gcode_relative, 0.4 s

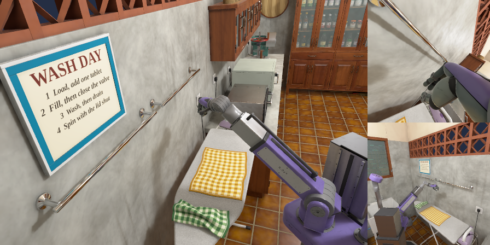R 320 -575 1286, -1 -48 -88, -4 -88 48, 12, tips 15 34 122, 24 61 123, 7 61 123, -8 31 79, -18 32 71. Camera 845 493 1879, -32 -82 -48, -91 41 -9

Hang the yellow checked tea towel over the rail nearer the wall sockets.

G91 G1 X1.1 Y34.2 Z-82.4 A7.4 B-2.4 C-11.5 S45.7
M100 (thumb) -0.1 -14.1 0.0
M100 (index) 0.0 14.8 0.6
M100 (middle) 0.0 13.4 0.1
